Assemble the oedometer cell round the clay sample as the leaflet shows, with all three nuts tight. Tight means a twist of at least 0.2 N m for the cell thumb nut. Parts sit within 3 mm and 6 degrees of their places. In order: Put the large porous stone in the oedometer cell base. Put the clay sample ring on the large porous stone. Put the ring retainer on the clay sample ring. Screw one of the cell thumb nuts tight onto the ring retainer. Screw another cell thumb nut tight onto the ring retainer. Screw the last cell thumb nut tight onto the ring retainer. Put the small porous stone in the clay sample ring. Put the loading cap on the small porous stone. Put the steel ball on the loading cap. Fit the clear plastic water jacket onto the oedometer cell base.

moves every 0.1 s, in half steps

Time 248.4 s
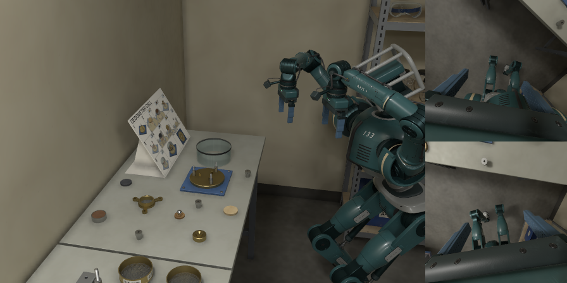C526 R577677669500600500482500598110e611636735 L606659597499600500483500599110e655629546

hold
R500496500 L500496500
R500484500e500484500 L500484500e500484500
R500466500e500466500 L500468500e500466500
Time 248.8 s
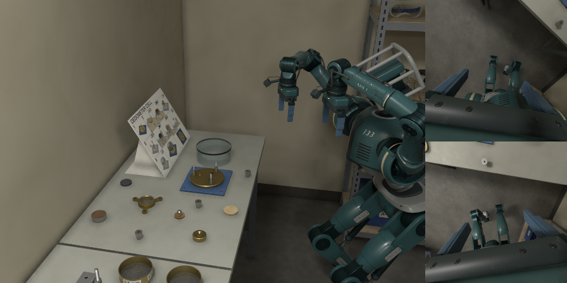C526 R577674669500600500482500598110e611635735 L606657597499600500483500599110e655627546

R500454500e500456500 L500454500e500456500
R500446500e501454498 L500446500e498454504
R500450500e501456498 L500448500e499456502
R500458500e500458500 L500458500e500458500
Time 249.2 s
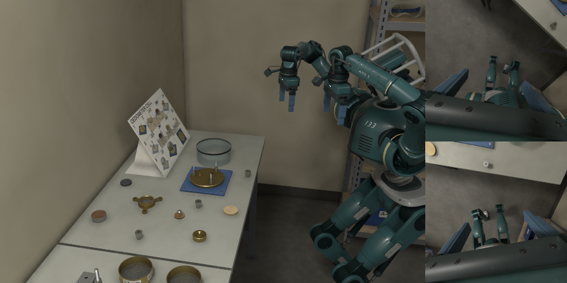C526 R577663669500600500482500598110e611625735 L606646597499600500483500599110e655618546

R500462500e500460500 L500462500e501460498
R500460500e500460500 L500460500e500460500
R500462500e500460500 L500460500e500460500
R500464500e499460502 L500464500e501460498
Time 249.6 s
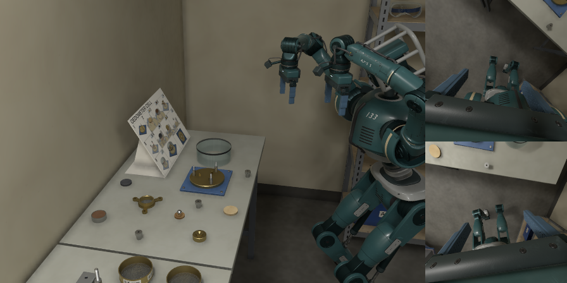C526 R577655669500600500482500598110e611616735 L606637597499600500483500599110e655609546

R500476500e498464504 L500476500e502464496
R500488500
hold
R500500500
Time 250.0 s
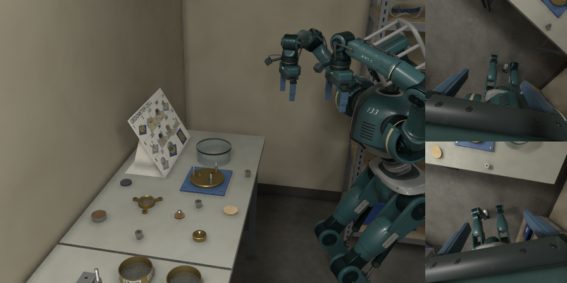C526 R577653669500600500482500598110e611612735 L606635597499600500483499599110e655604546

hold
hold
B501500499
B508500493
B519500483
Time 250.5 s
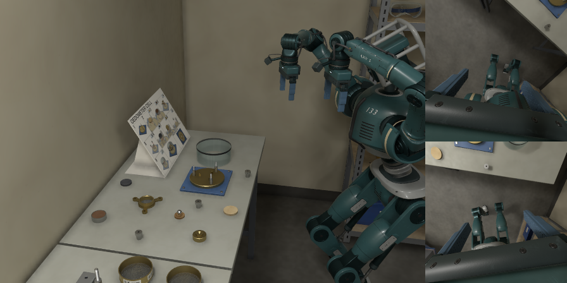C526 R576652670500600500483500599110e610612735 L604635598499600500485499599110e653604546

B533500472
B544500462
B553499454
B559499449
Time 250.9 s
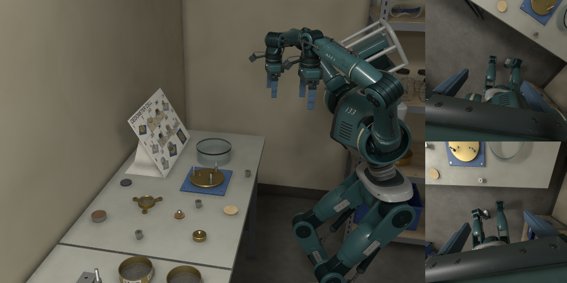C526 R559652679500600500495500600110e603612740 L578635604499600501496499600110e625604546

B563499446
B563499445
B560498447
B555498452
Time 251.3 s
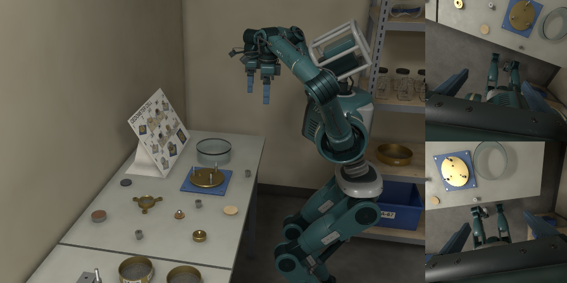C526 R539653695500600500512500599110e592612747 L545635618499600501513499599110e582604553

B547499459
B537500467
B526500477
B512500489
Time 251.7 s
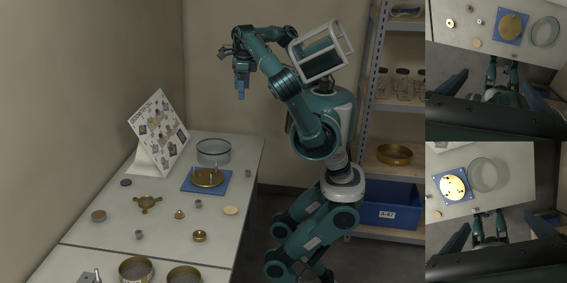C526 R529653705500600500520500598110e586612753 L529635628500600500521500598110e556604561

L504498500
hold
hold
hold
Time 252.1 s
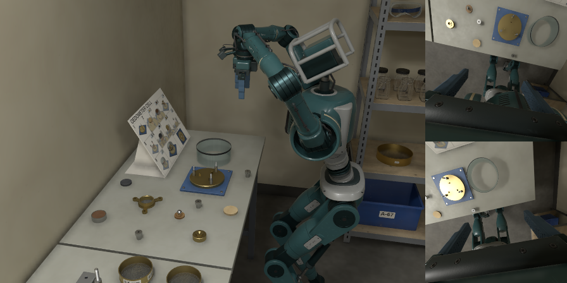C526 R530653705500600500520500598110e586612754 L530635628499600501521500598110e556604562

hold
hold
R504518506500508500500 L499520491500500500468e488516487
R506542513500516500500 L494544483e477532471
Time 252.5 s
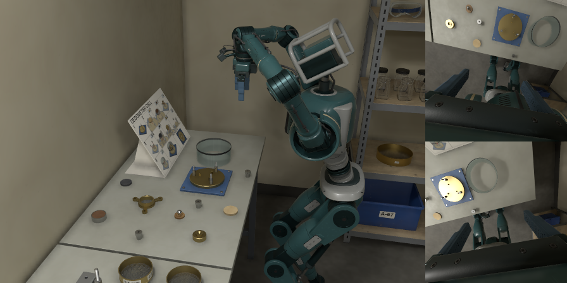C526 R530655706500600500524500597110e586612754 L529638627499600500521500598103e555606561

R507566520500526500500 L488570471
R511582526500534500500 L486586464
R514592529500538500500e515524532 L488594461
R515594528500538500500e515522528 L488594461
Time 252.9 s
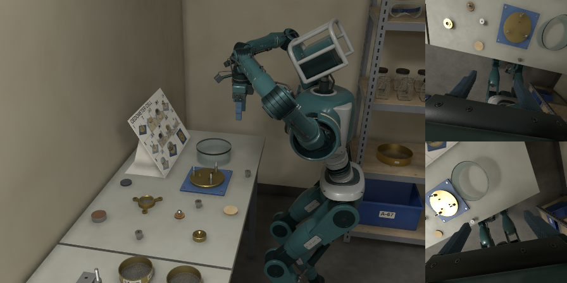C526 R532673712500600500548500588110e588617761 L526657619499600501521500598078e551615551

R515594528500540500500e508536533 L487596458
R512594529498540499500e502548538 L487596458
R511592531498538499500e501556539 L486594460
R514592529500538500500e502560538 L488596461
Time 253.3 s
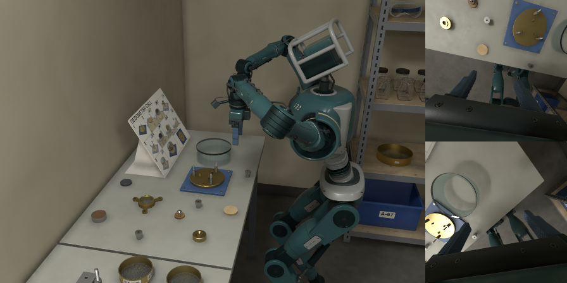C526 R535694718501600500572500570110e589627768 L523678610499600501521499598078e550626541

R512590529500538500500e501566535 L488596461
R511584526500536500500e501564530 L486594460498500499500
R509566521500528500500e503554525 L486594460e499564470
R507546514502518501500 L488596461e503568467
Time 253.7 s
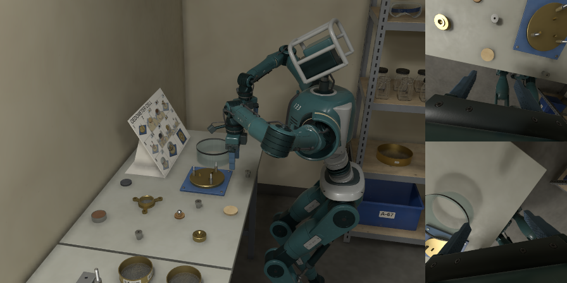C526 R537710723501600499586500551110e590640775 L520699602500600500521500598078e549639534

R503522508502510501500 L488596461e506572470
L487594462
L489598468e508556481
L492598477e503550486
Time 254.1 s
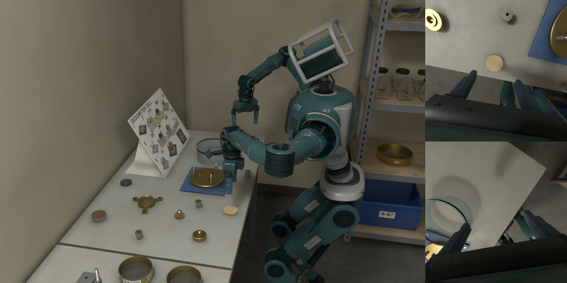C526 R537712724500600500587500549110e590641775 L517720594500600500521500598078e551653529

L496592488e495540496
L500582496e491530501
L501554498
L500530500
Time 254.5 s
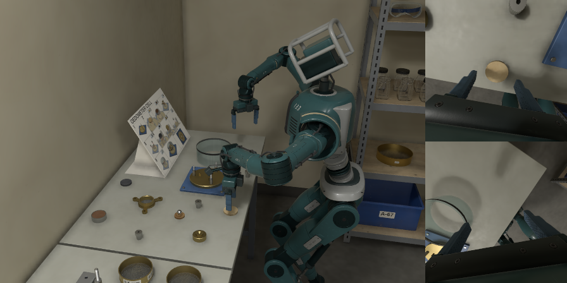C526 R537712724500600500587500549110e590642775 L517735593500600500521500598078e549659529

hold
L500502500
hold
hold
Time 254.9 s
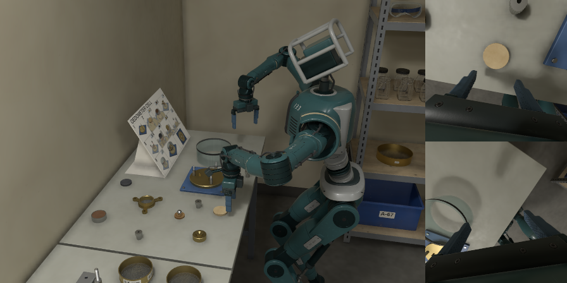C526 R537712724500600500587500549110e590641775 L517736593500600500521500598078e549660529

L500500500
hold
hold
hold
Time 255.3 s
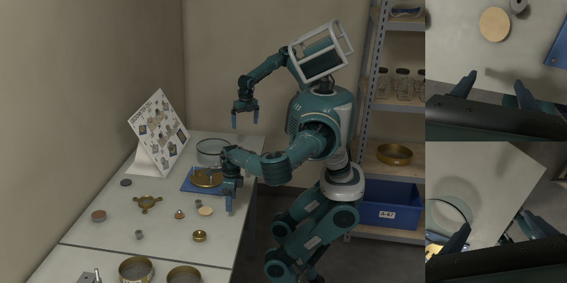C526 R537712724500600500587500549110e590641775 L517736593500600500521500598078e549660529

L497500501
L481500499
L460500497
L436500498
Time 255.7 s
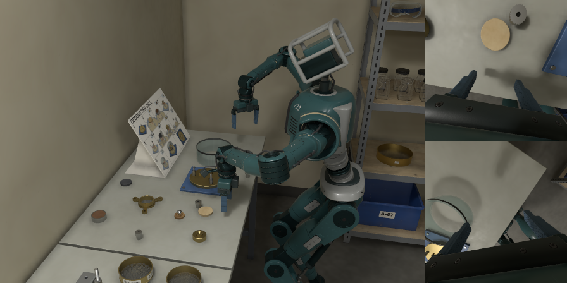C526 R537712724500600500587500549110e590641775 L511736593500600500521500598078e547659530

L419500497
L420500496
L432500496e471490525
L456500497e480492518
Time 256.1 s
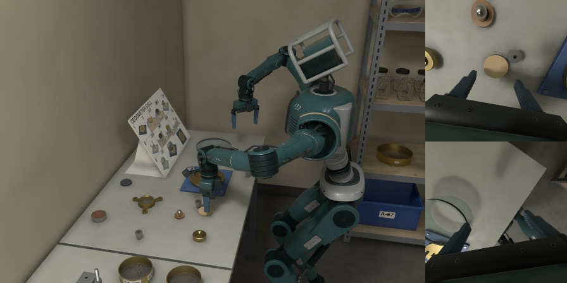C526 R537712724500600500587500549110e590641775 L495736592500600500521500598078e540658536

L477500499e490496509
hold
hold
L500500500500498500500
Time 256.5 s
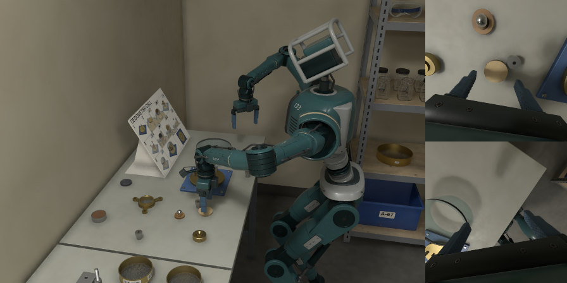C526 R537712724500600500587500549110e590641775 L493736592500600500521500598078e538657537

hold
L498502499
L494518500
L492534499
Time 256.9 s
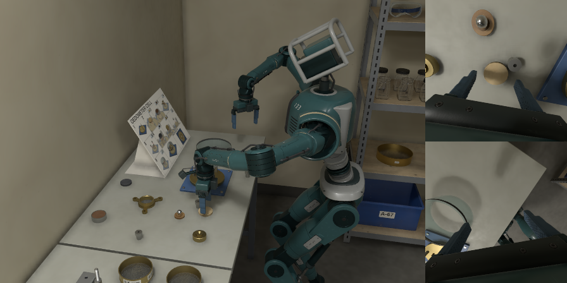C526 R537712724500600500587500549110e590641775 L493738592500600500520500598078e538658538

L494538500
L496530500
L498516499
L500506500
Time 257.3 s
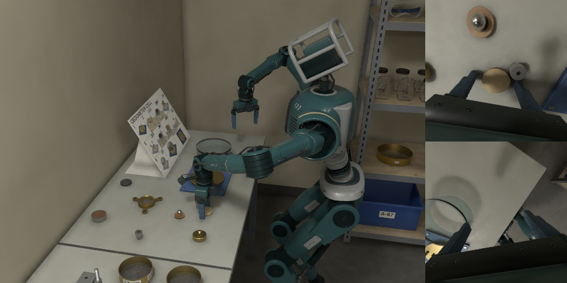C526 R537712724500600500587500549110e590641775 L492743592500600500520500598078e536660539

hold
L500500500500500500460
L500500500500500500460
L500500500500500500460
